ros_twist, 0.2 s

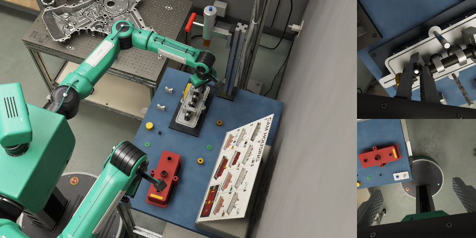R 500 -18 524, 0 0 -100, 0 -100 0, 110. L 512 635 108, 0 0 -100, -61 -79 0, 12. Base. Camera 747 -351 1672, -16 45 -88, 94 34 1

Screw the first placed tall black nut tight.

right_twist: {linear: {x: 0.000, y: 0.000, z: 0.000}, angular: {x: 0.00, y: 0.00, z: 0.00}}
right_gripper: {position: 0.110}
left_twist: {linear: {x: -0.001, y: -0.001, z: 0.002}, angular: {x: -0.02, y: -0.03, z: -1.41}}
left_gripper: {position: 0.000}
cmd_vel: {linear: {x: 0.000, y: 0.000}, angular: {z: 0.00}}
